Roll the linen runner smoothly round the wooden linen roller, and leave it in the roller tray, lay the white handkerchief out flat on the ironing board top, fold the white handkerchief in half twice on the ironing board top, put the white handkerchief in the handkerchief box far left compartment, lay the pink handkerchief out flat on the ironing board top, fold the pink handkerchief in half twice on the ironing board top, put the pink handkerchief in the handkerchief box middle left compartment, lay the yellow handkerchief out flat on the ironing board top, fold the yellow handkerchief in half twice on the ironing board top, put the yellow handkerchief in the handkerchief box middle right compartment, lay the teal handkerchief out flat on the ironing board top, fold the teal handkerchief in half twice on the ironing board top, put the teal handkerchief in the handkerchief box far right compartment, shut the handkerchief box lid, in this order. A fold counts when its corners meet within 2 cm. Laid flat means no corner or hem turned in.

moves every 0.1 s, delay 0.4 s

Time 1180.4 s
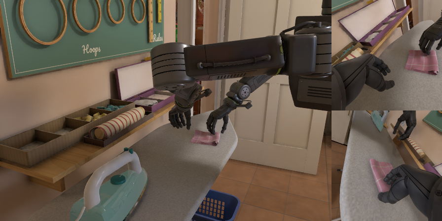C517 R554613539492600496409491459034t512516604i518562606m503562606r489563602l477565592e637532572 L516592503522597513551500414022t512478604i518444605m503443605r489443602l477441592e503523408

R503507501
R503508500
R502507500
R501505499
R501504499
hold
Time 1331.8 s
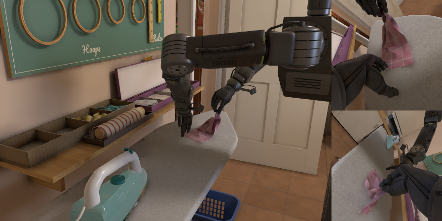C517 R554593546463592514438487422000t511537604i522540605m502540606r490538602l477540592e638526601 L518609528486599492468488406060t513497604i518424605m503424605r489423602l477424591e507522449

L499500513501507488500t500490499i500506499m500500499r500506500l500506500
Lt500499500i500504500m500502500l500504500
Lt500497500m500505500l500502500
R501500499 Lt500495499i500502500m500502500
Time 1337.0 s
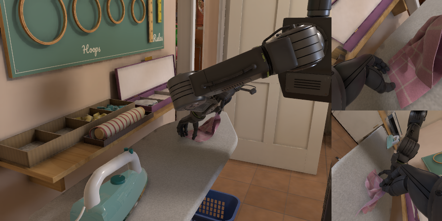C517 R554592546463592514438487422000t511537604i522540605m502540606r490538602l477540592e638526601 L523615534499600504563503423034t512483604i518437605m503437605r489437602l477435592e513546447

L500502499
Lt501499500r500504500l500504500
L501503498t502492499i500504500m500502500r500506500l500506500
L502503497t502485497i500507499m500504499
L503502496t502481496i500509499m500506499
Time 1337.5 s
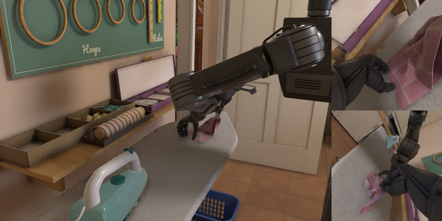C517 R554592546463592514438487422000t511537604i522540605m502540606r490538602l477540592e638526601 L523615534499600503563503423034t511484604i518437605m503437605r489437602l477435592e513546448

Lt502484496i500508499m500506499r500503500l500503500
L503501497t501490497i500507499m500505499r500504500l500504500
L503501496t501494498i500506498m500505499r500505500l500505500
L504502496t500496499i500505499m500504500r500504500l500505500
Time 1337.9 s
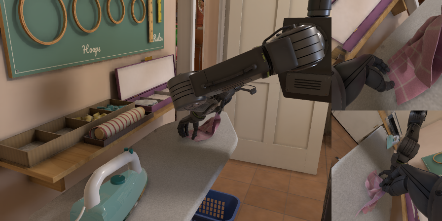C517 R554592546463592514438487422000t511537604i522540605m502540606r490538602l477540592e638526601 L524616534499600503563503423022t513475603i518442605m503440605r489442602l477441592e513547447

L503503496m500503500r500503500
L503503496t500497499i500504499m500503500r500503500l500503500
L503503496t500496499i499505499
L504503495m500502500r500502500l500502500
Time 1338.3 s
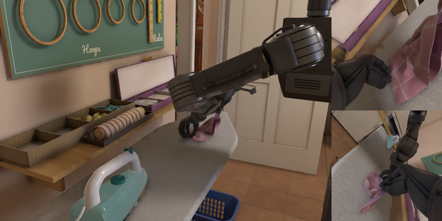C517 R554592546463592514438487422000t511537604i522540605m502540606r490538602l477540592e638526601 L524616533499600503563503423002t514463600i518450603m503446604r489447602l477445592e513547447

Lt500496499i499506499m500502500r500502500
L504503495t500496499i500507498m500502500r500502500l500502500
Li500507498m500502500r500502500l500502500
Lt501496499i500506498r500502500l500502500
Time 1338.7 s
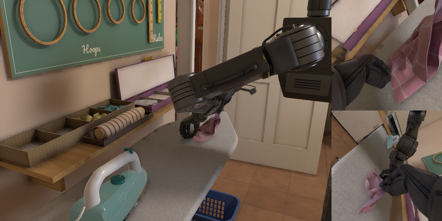C517 R554592546463592514438487422000t511537604i522540605m502540606r490538602l477540592e638526601 L525616532499600504563504423000t514461600i517449604m503450604r489450602l477449592e513547446

Lm500502500l500502500
Lr500502500
Li500506499
Lt501496498i500507498m500501499l500501500
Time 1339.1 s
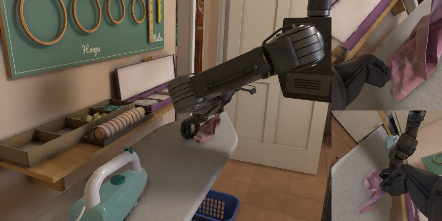C517 R554592546463592514438487422000t511537604i522540605m502540606r490538602l477540592e638526601 L526616531499600504563504423000t513459600i517452604m503452604r489453602l477451592e513548445

L501503498m500501499
Lm500502500r500501500l500501500
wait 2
L501500499t501495499l500501500
L501498499i499507498
L501496500t501495498r500501500
L500494501t501494497i500508497m500502499l500501500
L498492502
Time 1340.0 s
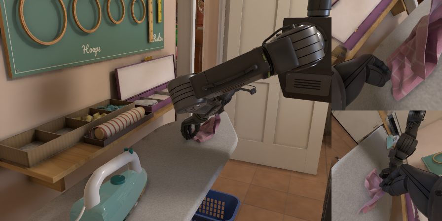C517 R554592546463592514438487422000t511537604i522540605m502540606r490538602l477540592e638526601 L526616531499600504563504423000t514458600i518453604m503455604r489456602l477453592e513548445

L497490503i500508497r500501500
L501501499t499509504i500500501m500499502r500503500l500502500
L502504498t499506504i499502501m500502502r500505500l500505500
Li500503500m500503501
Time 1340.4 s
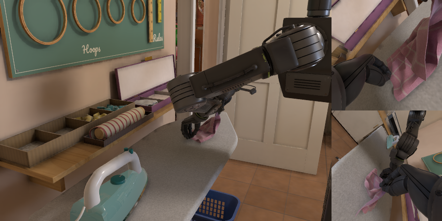C517 R554592546463592514438487422000t511537604i522540605m502540606r490538602l477540592e638526601 L526615531499600503563503423000t513458600i518453604m503455604r489456602l477455592e513547445

Lt500500502i500505500r500499500l500499500
Lt501496499i500504499l500498500
Lt501490496i499506497m501503498
L500497499t501493497i499504498m501502499r500498500l500498500
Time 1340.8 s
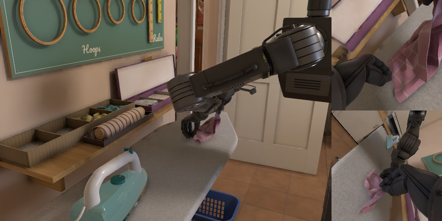C517 R554592546463592514438487422000t511537604i522540605m502540606r490538602l477540592e638526601 L526614531499600503563503423000t512464604i518453606m503456606r489460603l477458592e513547445

L499493499t501497499i500503499m500500499r500498500
L498489499t500507500i500496500m500493500r500493500l499494500
L498489499t500507501m500495500r500497500
L498490499500505500500t500508501i500495500m500493501r500493500l500495500
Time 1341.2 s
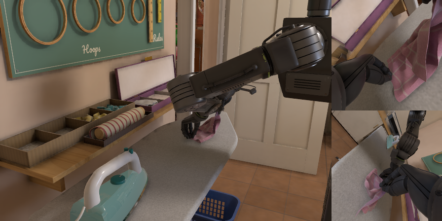C517 R554592546463592514438487422000t511537604i522540605m502540606r490538602l477540592e638526601 L526614531499600503563503423000t512462604i518456605m503458605r489458603l477457592e513547445

L499492499500511499500t500504500i500497500m500498500r500497500
L499493500500518499500t500507500i500494500m500494500r500493500l500493500e492482494
L499494500500521498500t500501500i500499500m500499500r500499500l500498500
L499494501500523498500t500506500i500495500m500495500r500495500l500494500
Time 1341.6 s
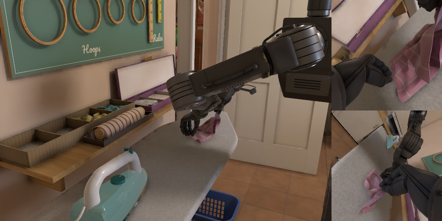C517 R554592546463592514438487422000t511537604i522540605m502540606r490538602l477540592e638526601 L525611531499600503563503423003t512468604i518452605m504453605r489453602l476451592e512546444

L499494501499523498500t500501500i500499500m500499500r500499500l500499500
L499494502499524498500t500505500i500495500m500495500r500494500l500494500
L498494502499523498500t500501500i500499500m500499500r500499500l500499500
L499494502500523498500t500505500i500496500m500495500r500495500l500495500
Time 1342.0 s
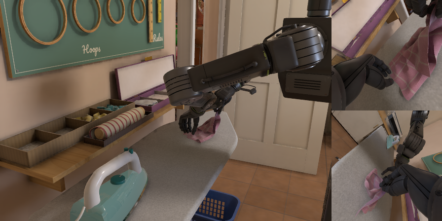C517 R554592546463592514438487422000t511537604i522540605m502540606r490538602l477540592e638526601 L525609531501600503546502411013t512473604i518448605m504448605r489448602l477446592e510540442

L499495502500523498500t500501500i500499500m500499500r500499500l500499500
L499495503500523498500t500505500i500496500m500496500r500496500l500496500e496465516
L498495503500523498500t500501500i500499500m500499500r500499500l500499500e498463520
L498495503499523498500t500504500i500496500m500496500r500496500l500496500e500468520
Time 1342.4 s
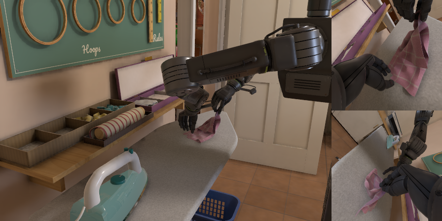C517 R554592546463592514438487422000t511537604i522540605m502540606r490538602l477540592e638526601 L524607532503600501526500403019t512476604i518445605m503445605r489444602l477442592e508535442

L497494503500523498500t500501500i500499500m500499500r500499500l500499500e501482514
L497496504500523498500t500504500i500496500m500496500r500496500l500496500e501500506
L498496505500523498500t500501500i500499500m500499500r500499500l500499500e502515501
L500497505500523498500t501504500i500496500m500496500r500496500l500496500e503524499
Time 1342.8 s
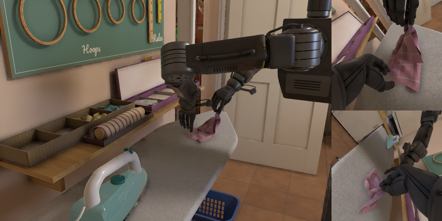C517 R554592546463592514438487422000t511537604i522540605m502540606r490538602l477540592e638527601 L524606533506600500501500400026t512480604i518442605m503441605r489441603l477439592e507526446

L501497505500524498500t501501500i500499500m500499500r500499500l500499500e504526501
L502499504500524498500t500504500i500496500m500496500r500496500l500496500e505525505
L501499504500524498500e506522509
L501499504500519498500t500503500
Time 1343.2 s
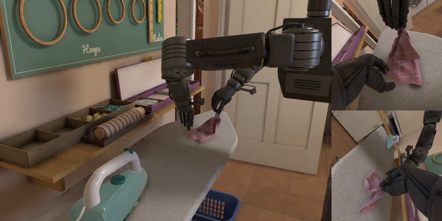C517 R554592546463592514438487422000t511537604i522540605m502540606r490538602l477540592e638526601 L523604534507600497477499403031t512482604i518439605m503438605r489438603l477436592e507523449

hold
hold
hold
hold
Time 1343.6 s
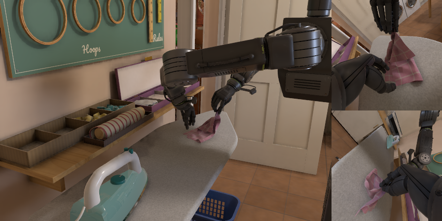C517 R554592546463592514438487422000t511537604i522540605m502540606r490538602l477540592e638526601 L523604536508600495454499411039t512486604i518435605m503435605r489434603l477432592e509530450

hold
L502501494500493500500i500501500m500501500r500501500l500501500
L505501489500487500500t500499500i499500500m500501500
L507501486500481500500i500501500
L509501486501479500500r500501500l500501500
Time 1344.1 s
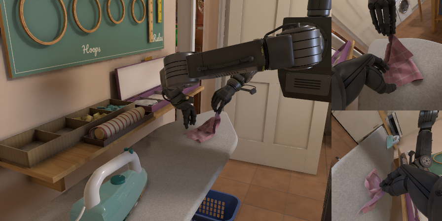C517 R554592546463592514438487422000t511537604i522540605m502540606r490538602l477540592e638526601 L523604536509599494448500415040t513487604i518434605m503434605r489434603l477432592e510533452

L509502486501479500500t500495500i500503500m500501500
L509502487501479500500t500499500i500502500r500501500
L509502487500479500500t500495500i500502500m500502500l500501500e496476494
L510502487500479499500t500501500i500499500m499500500r500502500e497489490
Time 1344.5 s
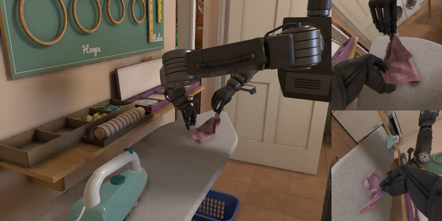C517 R554592546463592514438487422000t511537604i522540605m502540606r490538602l477540592e638526601 L524604534509599495459499409039t513486604i518435605m503435605r489435603l477433592e508530449

L510502488500478499500i500501500m500501500l500501500
L509503489501478499500t499500500
L507504491501477500500t499500500i500501500m500501500l500501500
L506505491501477500500t500499500
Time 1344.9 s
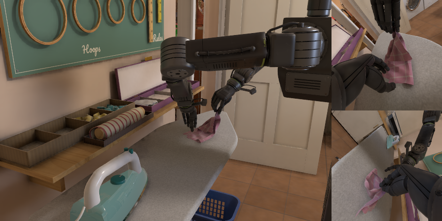C517 R554592546463592514438487422000t511537604i522540605m502540606r490538602l477540592e638526601 L527604530509600498481500402034t513483604i518437605m503436605r489436603l477434592e507523446

L506505492501477500500m500501500l500502500
L506505493501478500500m501500500r500501499
L506505494500478500500t501495499i500503500m500501500
L505505495500478501500t500499500i500502500m500502500r500502500
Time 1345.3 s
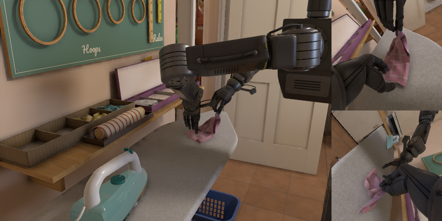C517 R554592546463592514438487422000t511537604i522540605m502540606r490538602l477540592e638527601 L529605527511599500503500400034t512484604i518438605m503437605r489437603l477435592e506527440

L505505495500478501500t500495500i500502500l500501500
L504505496501478501500t500501500i500499500
L504507496501481500500t500501500e507518500
L505509497501484500500e507515502
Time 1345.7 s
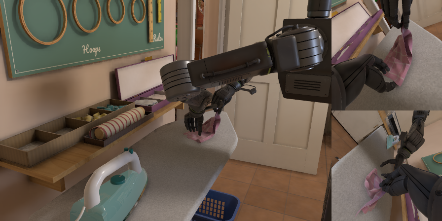C517 R554592546463592514438487422000t511537604i522540605m502540606r490538602l477540592e638527601 L531607525510599503527500404030t513481604i518439605m503438605r489438602l477436592e508536435

L505512498500487500500
L505514499500489500500i500501500
L505515500500489500500
L504515501500490501500
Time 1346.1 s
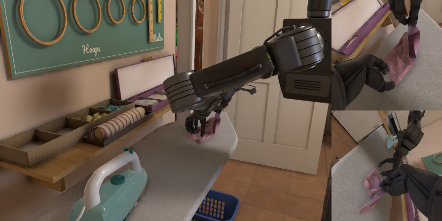C517 R554592546463592514438487422000t511537604i522540605m502540606r490538602l477540592e638526601 L532609524509599506549500413030t513481604i518439605m503439605r489439602l477437592e511544434

L504511501500492500500
hold
hold
hold
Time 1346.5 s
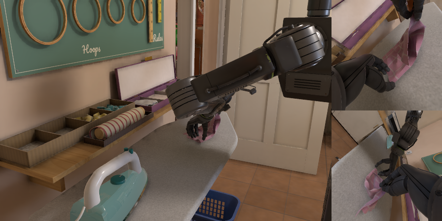C517 R554592546463592514438487422000t511537604i522540605m502540606r490538602l477540592e638526601 L533612524509599506558500419029t512482604i518440605m503439605r489439602l477437592e513548435

L500501499
hold
Lt500498500i500502500m500503500r500503500l500501500
L501501499i500501500m500501500l500504500
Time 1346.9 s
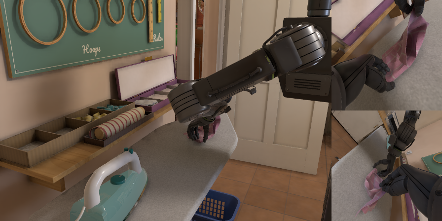C517 R554592546463592514438487422000t511537604i522540605m502540606r490538602l477540592e638526601 L534614524508599507563500422029t512482604i518440605m503439605r489439602l477437592e514551436

L501502499t501493499i500504500m500502500r500505500l500506500
Lt500500501i500501500m500500501r500502500l500503500
Lt500496499i500503499m500502499r500504500l500505500
Lt500501501i500501500m500502500r500499500l500499500
Lt500496499i500503500m500502499r500504500l500504500
Lt500500501i500500501m500501500r500502500l500501500
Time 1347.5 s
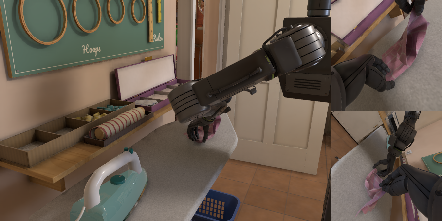C517 R554592546463592514438487422000t511537604i522540605m502540606r490538602l477540592e638526601 L534614524508599507563500422023t513478604i518442605m503441605r489443602l477441592e514551436

L500501500t500499500r500504500l500503500
Lt500494499i500502499m500502500l500502500
Lt500498500i500503500r500499500l499500500
Lt500498499m500499500r500501500l500502500
L501501499t500494499i500504500m500501500r500502500l500502500
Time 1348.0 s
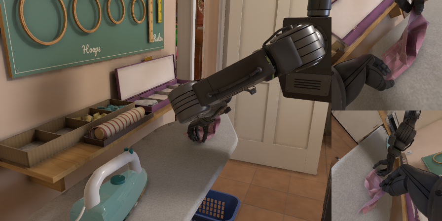C517 R554592546463592514438487422000t511537604i522540605m502540606r490538602l477540592e638526601 L534615524508599507563500422020t513476604i518444605m503443605r489447602l477445592e514551436

Lt501488496i500507498m500503499r500503500l500503500
Lt501487496i500507497m500504499
L501501499i500506498m500504499r500502500l500502500
L501502499t499505503i500501501m500502501r500503500l500503500
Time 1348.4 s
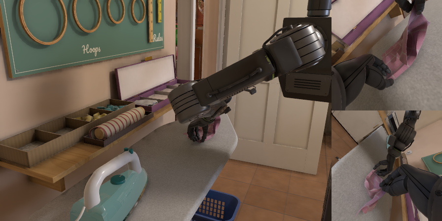C517 R554592546463592514438487422000t511537604i522540605m502540606r490538602l477540592e638526601 L534615524508599507563500422015t513473604i518446605m503445605r489447602l477446592e514551436

L501502500t499510503i500500501m500502501r500506500l500506500
L502502500i500502501m500503501r500506500l500506500
L502502500i500503501m500504501r500506500l500506500
Li500504500m500504500r501506499l500506499
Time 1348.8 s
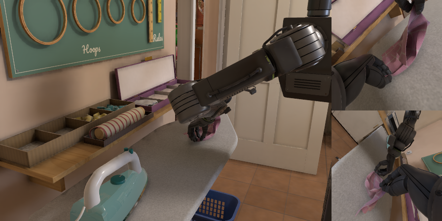C517 R554592546463592514438487422000t511537604i522540605m502540606r490538602l477540592e638526601 L534615524508599507563500422002t514464601i518452604m503448604r489450602l477449592e514551436

Li500506500m500505500
Li500506499m500505500r500503500
Li500505499m500505500
Li500504498m500505500
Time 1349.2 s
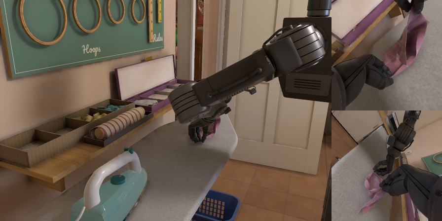C517 R554592546463592514438487422000t511537604i522540605m502540606r490538602l477540592e638526601 L534615524508599507563500422008t513473604i518453606m503451605r489457603l477455592e514552436

Lm500505500
Lt500497499i500499500m500499500
Lt501491498i499501500m500499499
Lt501486496i499504499m500500499
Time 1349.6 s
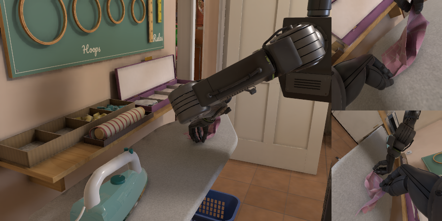C517 R554592546463592514438487422000t511537604i522540605m502540606r490538602l477540592e638526601 L534615525508599507563500422003t513474604i518459605m503457605r489461602l477460591e515552436

Lt501485495i499507497m500502499
hold
Li499509496m500503499
hold
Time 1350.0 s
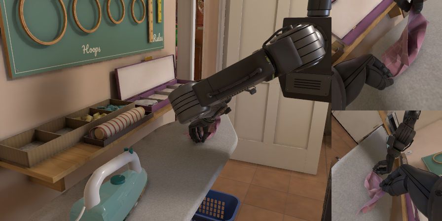C517 R554592546463592514438487422000t511537604i522540605m502540606r490538602l477540592e638526601 L534615524508599507563500422000t513472604i518460605m503459604r489462603l477460591e515552436

L500499499
L500497499
L500495500t502487496
L500493501m501503499
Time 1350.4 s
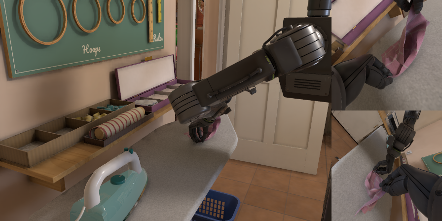C517 R554592546463592514438487422000t511537604i522540605m502540606r490538602l477540592e638526601 L534615524508599507563500422000t512470604i518459605m503459604r489462603l477460591e515552436

L500493501
L499493501
L498493501t502487495
L498494502
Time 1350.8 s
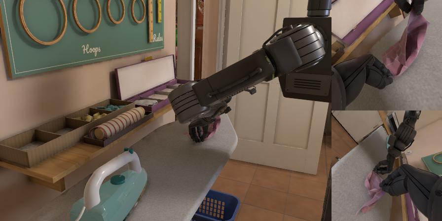C517 R554592546463592514438487422000t511537604i522540605m502540606r490538602l477540592e638526601 L534614524508599507563500422000t512470604i517459605m503459604r489462603l477460591e514551436

L498496502
L498497503
L497497504
L496496506
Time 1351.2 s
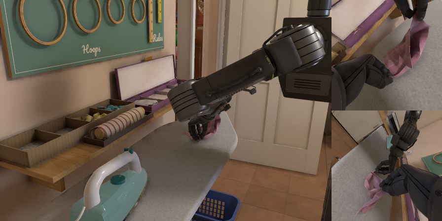C517 R554592546463592514438487422000t511537604i522540605m502540606r490538602l477540592e638526601 L533612525508599507562500422000t512469604i517459605m504459605r489462603l477460591e514550436

L496497505
hold
hold
hold
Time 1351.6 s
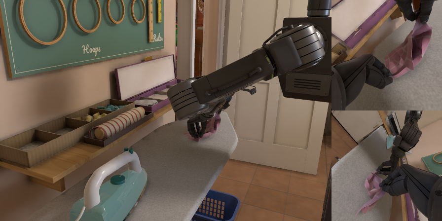C517 R554592546463592514438487422000t511537604i522540605m502540606r490538602l477540592e638526601 L532611526508599507563500422000t512469604i517459605m504459605r489462603l477460591e513550437

L501500500
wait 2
L499501503498501500500
L497502506496501499500
L495502508495501498500e497491515
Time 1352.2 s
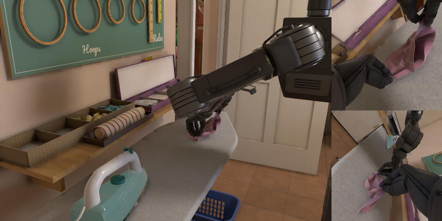C517 R554592546463592514438487422000t511537604i522540605m502540606r490538602l477540592e638526601 L531610528508599507563500422000t512469604i517459605m504459605r489462603l477460591e513549438

L495502508494501498500
L495503506494501498500
L495503505495501498500
L495505504496500498500
